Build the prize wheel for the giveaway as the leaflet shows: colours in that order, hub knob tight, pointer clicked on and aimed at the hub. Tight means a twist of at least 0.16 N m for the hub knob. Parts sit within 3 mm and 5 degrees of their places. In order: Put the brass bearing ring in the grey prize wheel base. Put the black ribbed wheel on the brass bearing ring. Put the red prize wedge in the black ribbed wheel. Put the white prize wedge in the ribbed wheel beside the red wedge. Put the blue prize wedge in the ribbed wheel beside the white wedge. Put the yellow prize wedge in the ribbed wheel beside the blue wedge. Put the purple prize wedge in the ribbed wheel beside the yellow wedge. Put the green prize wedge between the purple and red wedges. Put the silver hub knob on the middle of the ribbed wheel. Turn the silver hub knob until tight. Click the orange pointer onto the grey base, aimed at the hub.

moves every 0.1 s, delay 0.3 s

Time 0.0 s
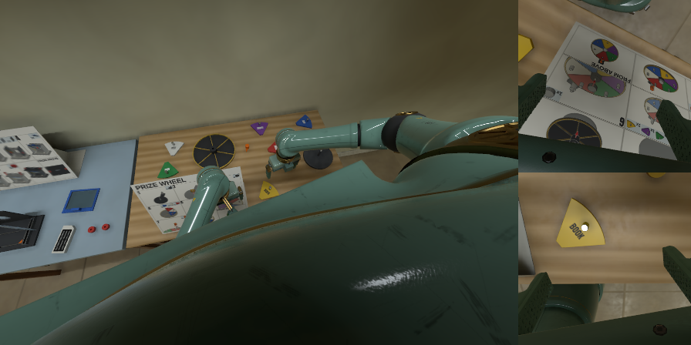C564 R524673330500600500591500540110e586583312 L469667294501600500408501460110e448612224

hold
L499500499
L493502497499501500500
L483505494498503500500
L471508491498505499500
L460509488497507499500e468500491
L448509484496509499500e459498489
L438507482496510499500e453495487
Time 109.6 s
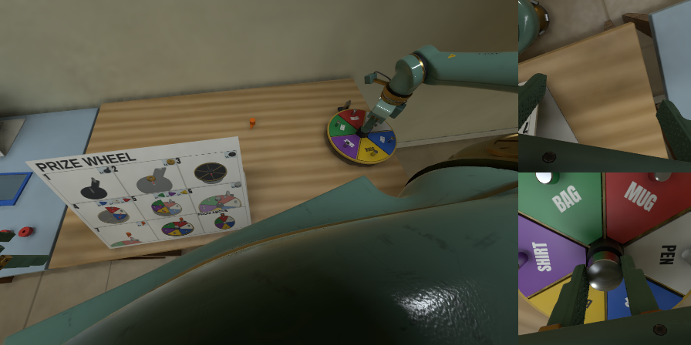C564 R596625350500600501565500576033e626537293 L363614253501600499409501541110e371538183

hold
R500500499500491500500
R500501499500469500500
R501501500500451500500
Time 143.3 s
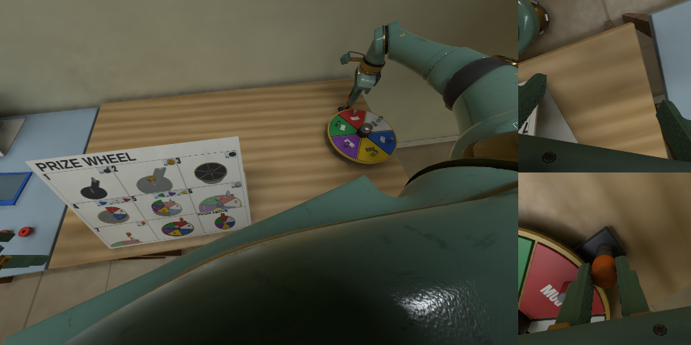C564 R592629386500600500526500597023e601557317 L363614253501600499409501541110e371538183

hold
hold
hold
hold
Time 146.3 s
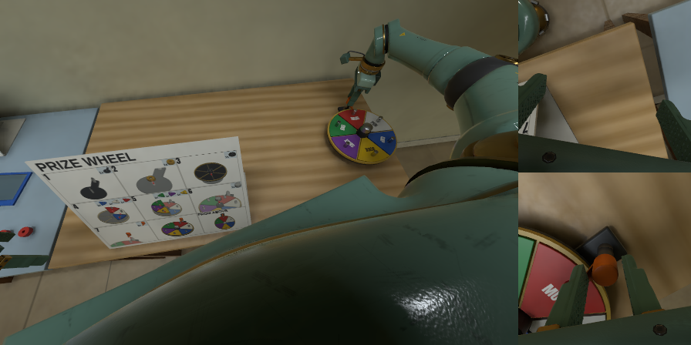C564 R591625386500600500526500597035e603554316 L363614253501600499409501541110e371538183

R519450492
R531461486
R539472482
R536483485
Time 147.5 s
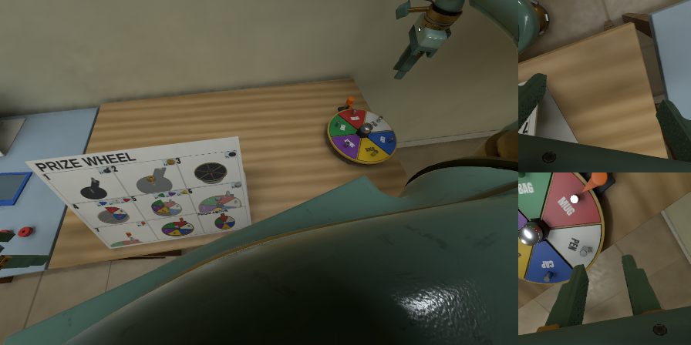C564 R611593378500600500526500597035e617540306 L363614253501600499409501541110e371538183

hold
hold
hold
hold
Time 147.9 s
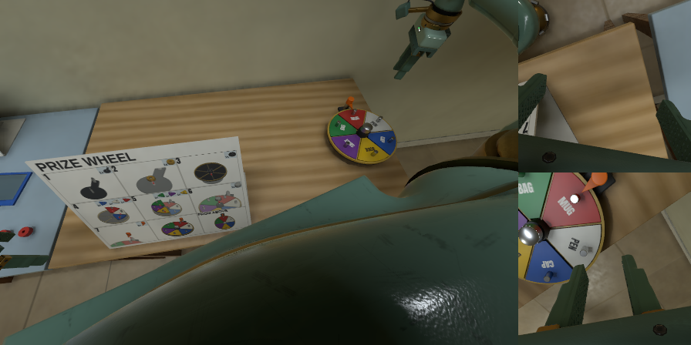C564 R611593378500600500526500597035e616540306 L363614253501600499409501541110e371538183

hold
hold
hold
hold
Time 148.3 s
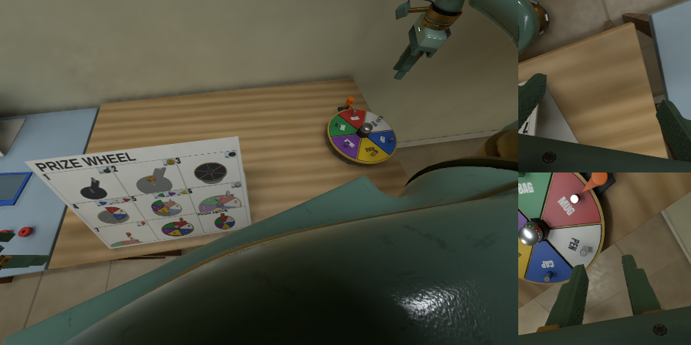C564 R611593378500600500526500597035e616540306 L363614253501600499409501541110e371538183

done
